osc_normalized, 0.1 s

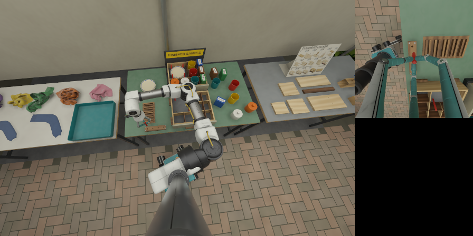R 441 76 161, 0 0 -100, 63 -78 1, 7, tips 0 -8 198, 9 5 199, -10 6 199. Base. Camera 47 -27 1081, 32 -16 -93, -44 -90 0

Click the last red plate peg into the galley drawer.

[0.016, -0.142, 0.013, 0.000, 0.000, 0.000, 1.00, 0.000, 0.000, 0.000, 0.000, 0.000, 0.000, 0.000, 0.000, 0.000, 0.000, 0.000, 0.000]
